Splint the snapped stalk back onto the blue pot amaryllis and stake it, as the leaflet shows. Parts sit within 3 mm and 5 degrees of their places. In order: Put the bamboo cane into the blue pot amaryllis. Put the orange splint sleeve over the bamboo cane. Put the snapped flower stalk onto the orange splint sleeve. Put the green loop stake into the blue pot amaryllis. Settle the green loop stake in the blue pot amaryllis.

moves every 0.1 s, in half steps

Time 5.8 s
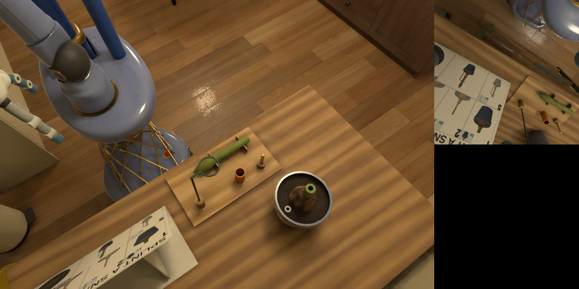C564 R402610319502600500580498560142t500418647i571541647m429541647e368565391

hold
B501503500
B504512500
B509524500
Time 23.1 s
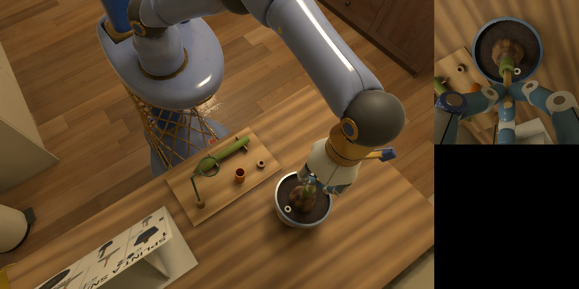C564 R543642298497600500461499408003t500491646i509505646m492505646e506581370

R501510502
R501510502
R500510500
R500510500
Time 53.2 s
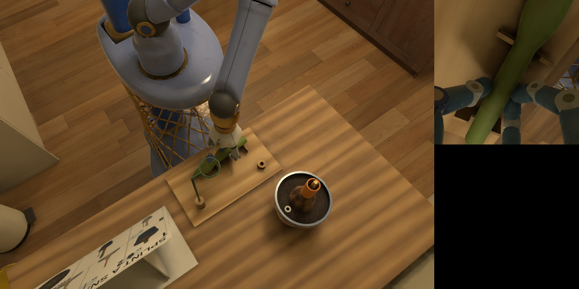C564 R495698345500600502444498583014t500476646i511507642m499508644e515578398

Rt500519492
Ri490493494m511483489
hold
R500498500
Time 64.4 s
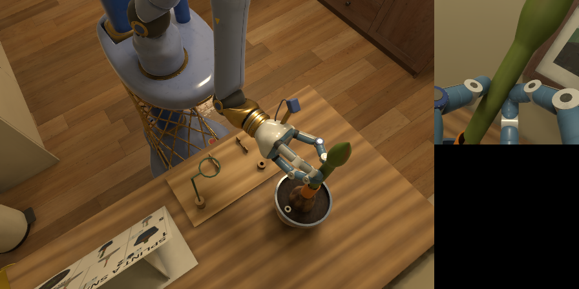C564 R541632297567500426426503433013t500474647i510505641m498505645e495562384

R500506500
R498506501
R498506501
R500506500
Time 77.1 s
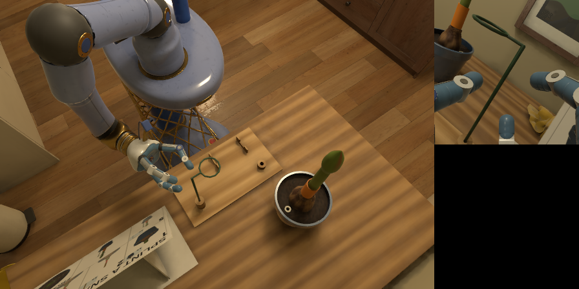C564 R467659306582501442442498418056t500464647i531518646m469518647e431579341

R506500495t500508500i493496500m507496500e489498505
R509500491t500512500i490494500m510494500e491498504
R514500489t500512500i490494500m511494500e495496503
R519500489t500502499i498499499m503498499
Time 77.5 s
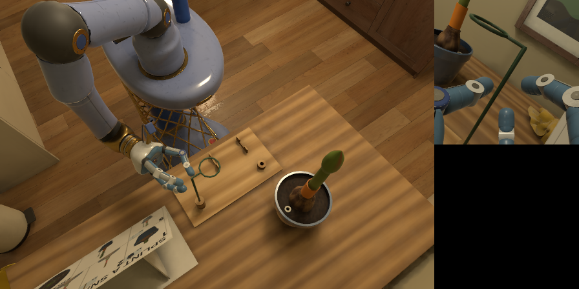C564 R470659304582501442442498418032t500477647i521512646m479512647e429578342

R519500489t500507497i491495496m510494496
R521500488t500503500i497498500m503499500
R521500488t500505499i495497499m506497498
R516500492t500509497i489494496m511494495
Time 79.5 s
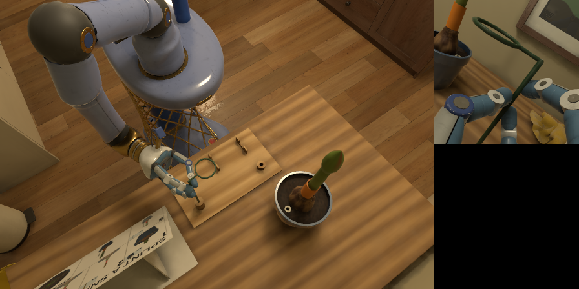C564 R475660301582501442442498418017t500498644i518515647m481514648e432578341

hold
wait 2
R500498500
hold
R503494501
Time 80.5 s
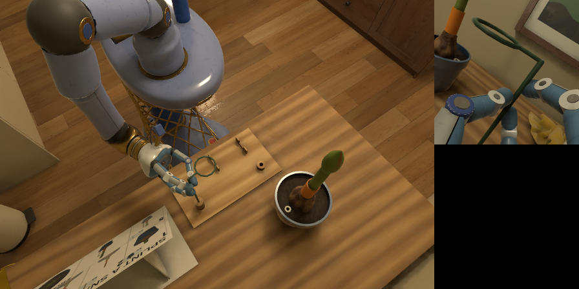C564 R475656301582501442442498418016t500499644i518515647m481514648e432575343

R500480500
R500480500
R500480500
R501482502
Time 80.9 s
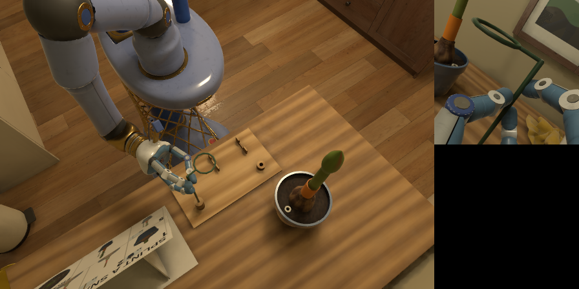C564 R476652301582501442442498418016t500499644i518515647m481514648e433571346

R500482500
R500482500
R500480500
R500480500
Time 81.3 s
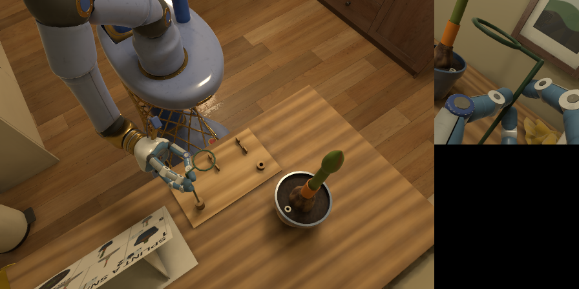C564 R476648301582501442442498418016t500499644i518515647m481514648e434568349

R500482500
R500482500
R500482500
R500484500
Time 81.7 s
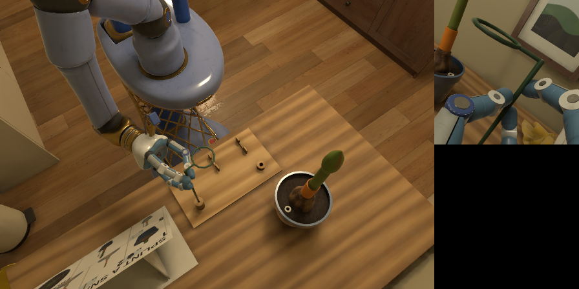C564 R476644301582501442442498418016t500499644i518515647m481514648e435565352

R500490500
R500492500
hold
R500498500
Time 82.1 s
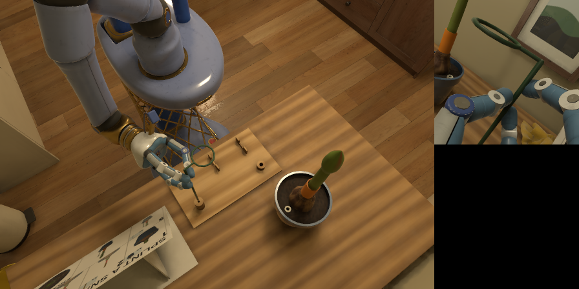C564 R476643301582501442442498418016t500499644i518515647m481514648e435563354

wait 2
R500496500
R500494500
R502490499
R504484498500502500500
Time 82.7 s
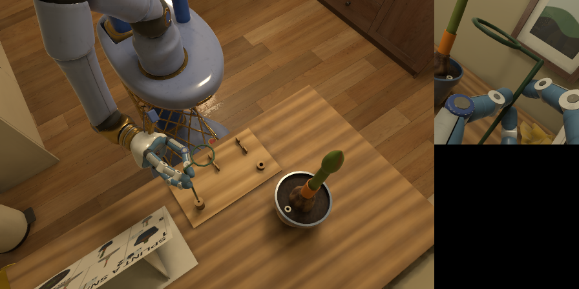C564 R476641301582501442442498418016t500499644i518515647m481514648e435562355

R508478498
R511474499
R512470497
R513464496500502500500
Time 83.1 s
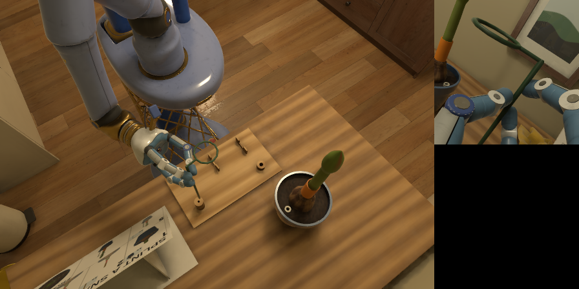C564 R478636301581501442442498419016t500499644i518515647m481514648e437558360

R520460495
R525458497500502500500
R529458495
R531460496500502500500
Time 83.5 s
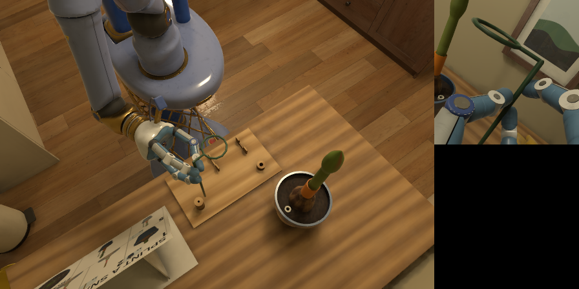C564 R483627300580501440440498420016t500499644i518515647m481514648e441552369

R533462495
R535462494500502500500
R538464495
R539468494500502500500
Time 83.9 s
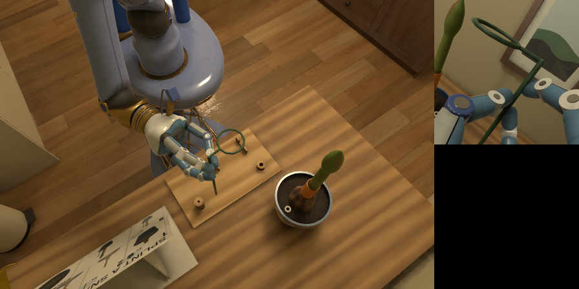C564 R491619298580502440440498420016t500499644i518515647m481514648e445548377

R543472492500504500500
R546476493
R547478495497502499500
R547478495
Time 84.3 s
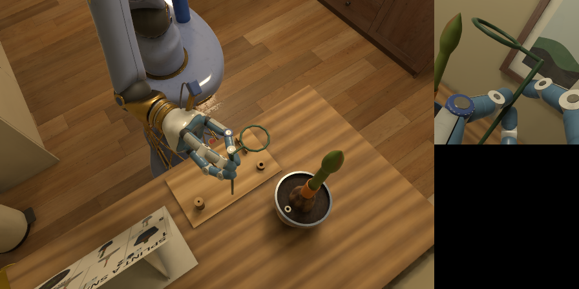C564 R501614297578501438438498422016t500499644i518515647m481514648e448546382

R547482497500502500500
R547486497
R549490496500502500500
R551492495500504500500
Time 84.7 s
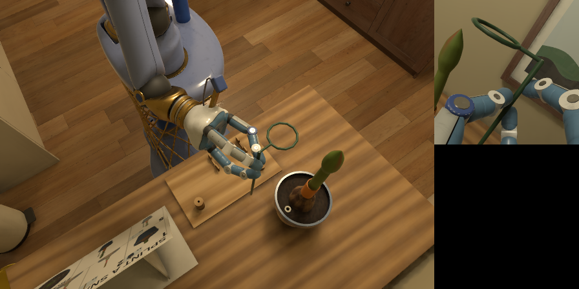C564 R511610296578501437437497422016t500499644i518515647m481514648e451546384

R552494497
R550498498500502500500
R549502496498502501500
R548504494500504500500
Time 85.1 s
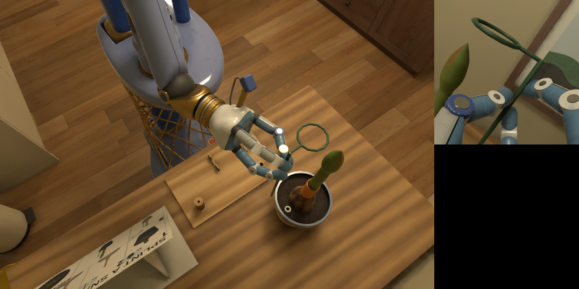C564 R523610295577501436436497423016t500499644i518515647m481515648e454547382

R543508497
R537510498500502500500
R530512499498502501500
R526516498
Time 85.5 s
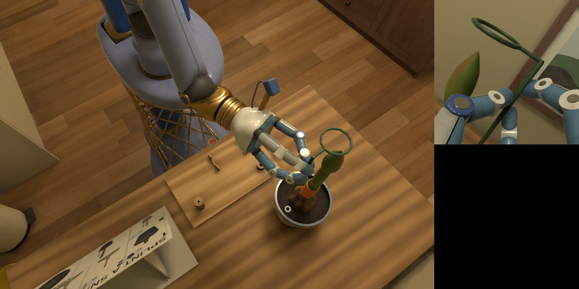C564 R531612294575501434434497425016t500499644i518515647m481515648e457548378

R520514499500502500500
R513512498
R506508499
R502506499
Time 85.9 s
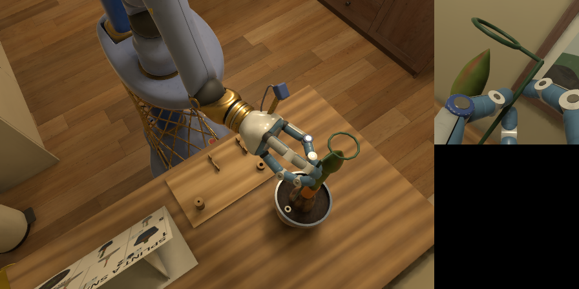C564 R534615294575501434434497425016t500499644i518515647m481514648e460550376

hold
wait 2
R500500500
R500502500
R502506499
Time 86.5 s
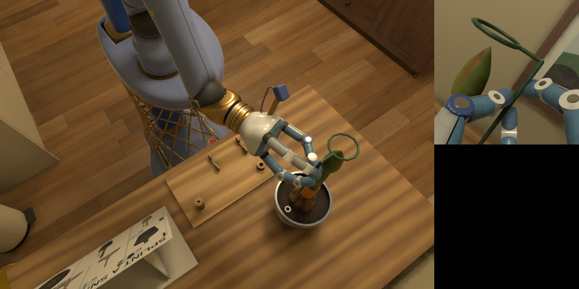C564 R534616293575501434434497425016t500499644i518515647m481514648e460550375

R501512497
R500516500
R500520500
R500520500
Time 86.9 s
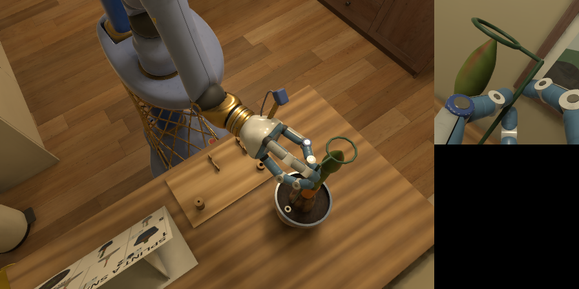C564 R534619293575501434434497425016t500499644i518515647m481514648e461552372

R500520500
R498522501
R500522500
R501520497
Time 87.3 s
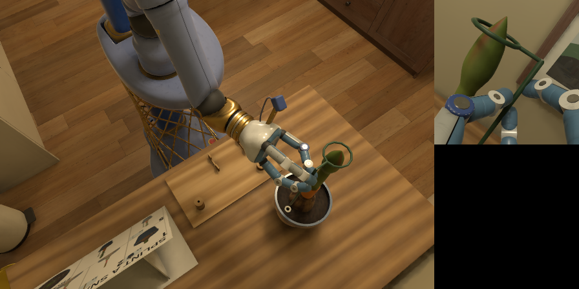C564 R534624293575501434434497425016t500499644i518515647m481514648e462554368

R502518499
R500520500
R500522500
R500520500
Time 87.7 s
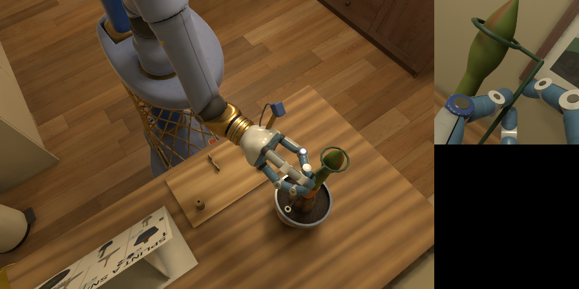C564 R535628293575501434434497425016t500499644i518515647m481514648e464556365

R500520500
R500516500
R500512500
R500508500
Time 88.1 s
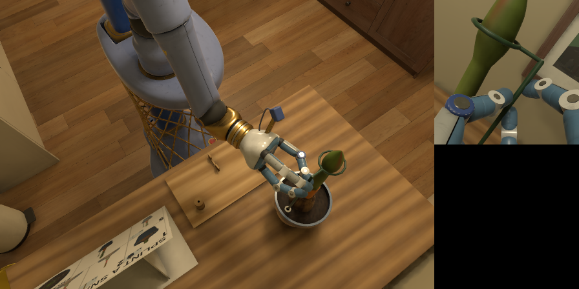C564 R535632293575501434434497425016t500499644i518515647m481514648e465559362

R500504500
R500502500
hold
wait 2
R500500500
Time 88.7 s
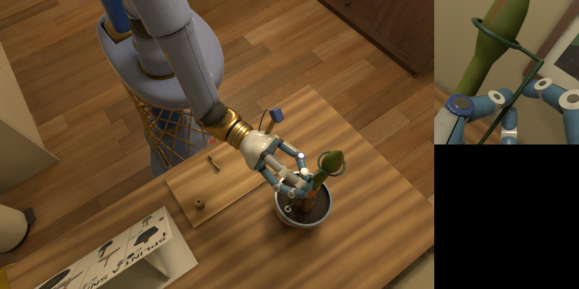C564 R535633293575501434434497425016t500499644i518515647m481514648e465559361

R498502501
R498504501
R500506500
R500506500
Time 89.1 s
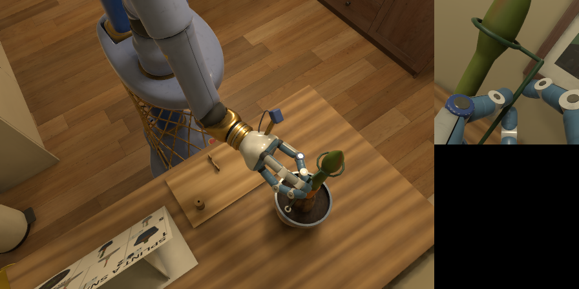C564 R535634293575501434434497425016t500499644i518515647m481514648e465560360

R500506500
R500506500
R500506500
R500506500
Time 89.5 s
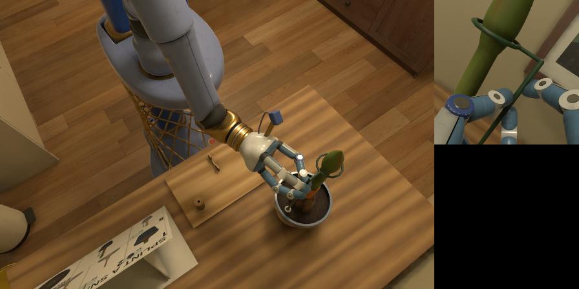C564 R535635293575501434434497425016t500499644i518515647m481514648e466561359

R500508500
R500510500
R500510500
R500508500
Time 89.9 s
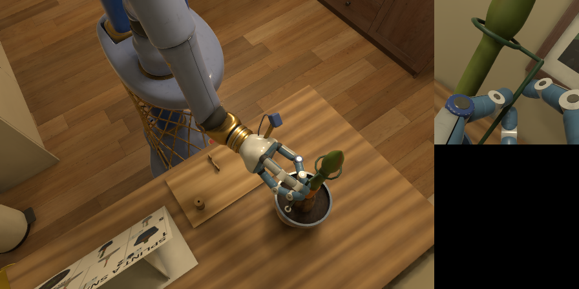C564 R535637293575501434434497425016t500499644i518515647m481514648e466562358

R500508500
R500510500
R500510500
R500510500
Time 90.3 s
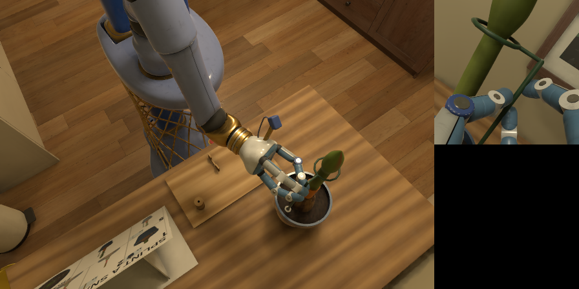C564 R535640293575501434434497425016t500499644i518515647m481514648e467563356

R500508500
R500508500
R500510500
R500510500
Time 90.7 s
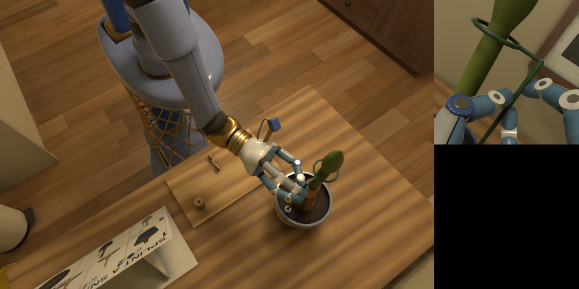C564 R535642293575501434434497425016t500499644i518515647m481514648e467565354

R500510500
R498510501
R498510501
R500510500
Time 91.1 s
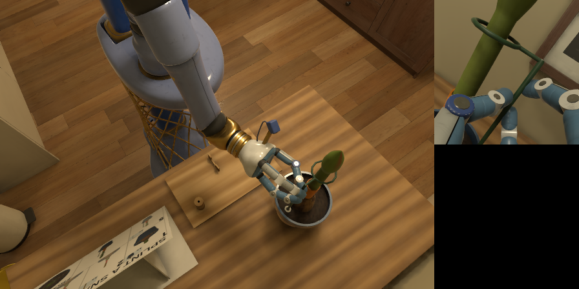C564 R534644293575501434434497425016t500499644i518515647m481514648e468567353

R502508499
R500506500
R498506501
R500506500
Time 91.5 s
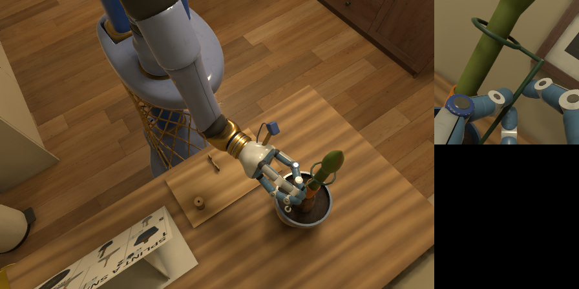C564 R534646293575501434434497425016t500499644i518515648m481514648e468568352

R500504500
R501504502
hold
R500504500e510504502
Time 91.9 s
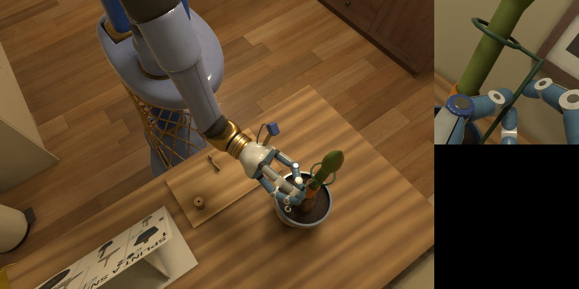C564 R535646293575501434434497425016t500499644i518515648m481515648e469569351

R500504500e509504500
R500506500
R499500498
hold
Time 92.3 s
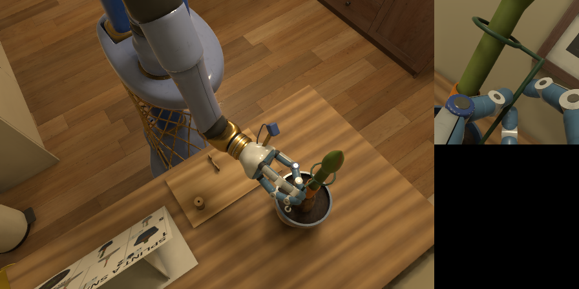C564 R535647293575501434434497425016t500499644i519515648m482515647e470569351

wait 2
R500500500
hold
Rt500494500i506503500m494503500
Ri505503499m495503499
Rt500494500
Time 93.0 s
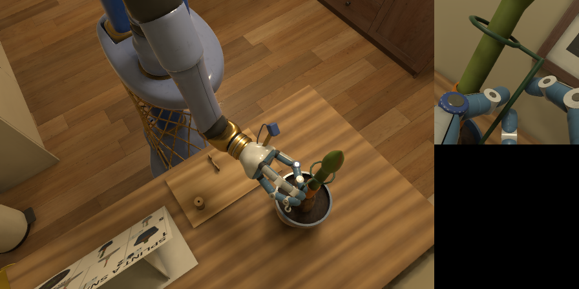C564 R535647293575501434434497425025t500494644i523517647m478517647e470569351

Rt500491501i506503499m494503499
Rt500493502i508502500m492502500
Rt500494502i509502500m491502500
Ri509503500m491503500
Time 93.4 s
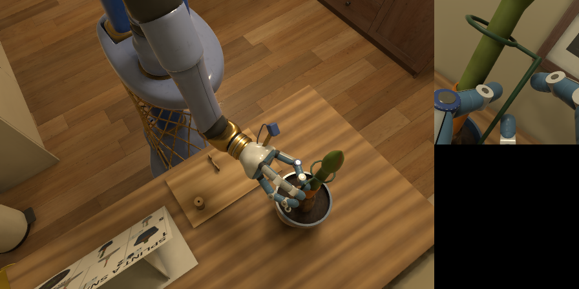C564 R535647293575501434434497425042t500486646i531519647m470519647e470569351

Ri507503500m492503500
Rt500499501
hold
hold
R499498503i501500500
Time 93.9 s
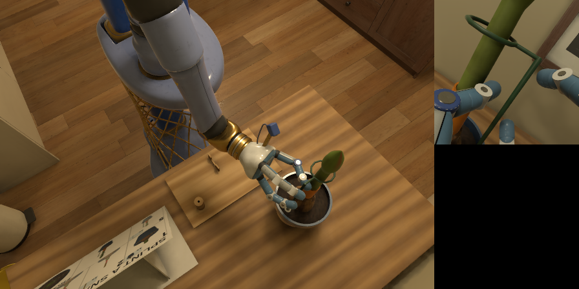C564 R535647293575501434434497425051t500485647i537522647m463522646e470569351

R498498505
hold
R498500501
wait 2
Rt500509498i492495500m507496500
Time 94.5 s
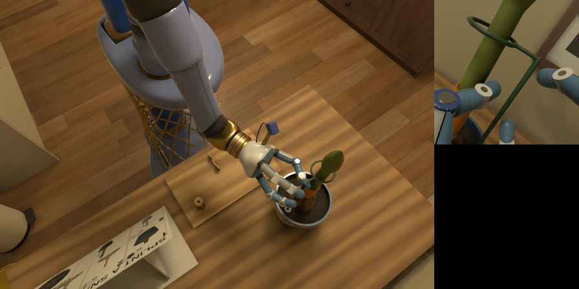C564 R534646294575501434434497425051t500485647i537522647m463522646e470569351

Rt500513495i496497502m504497502
Rt500513495i496497502m504497502
Rt500510495i495497501m504497501
Ri493496500m506496500
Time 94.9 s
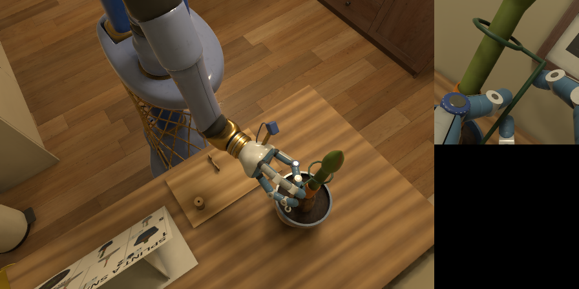C564 R534646294575501434434497425033t500499642i531518649m468518648e470569351

Ri493496500m507496500
Rt500503500i493496500m506496500
Rt500504498i493495499m506496500
Rt500507495i493494499m506496500
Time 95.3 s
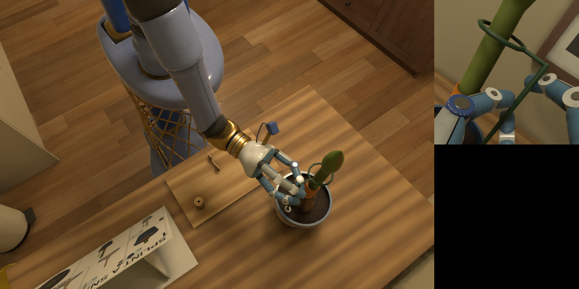C564 R534646294575501434434497425024t500501642i524515649m474515649e470569351

Rt500503498i492493498m506495500
Rt500498500i492492497
Rt500494502i492490496
hold
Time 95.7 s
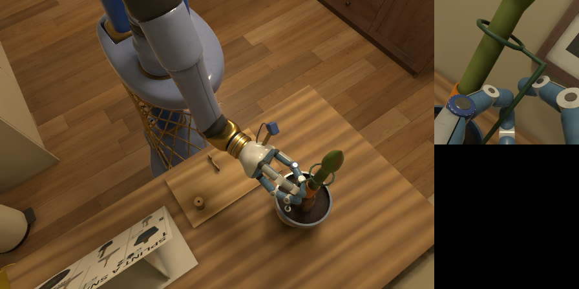C564 R534646294575501434434497425015t500498642i518510647m479512649e470569351

Rt500501499i494497499m502498500
R499500503t500505497i492499499m502498500
Rt500510494i492500499
Rt500513491m502498499
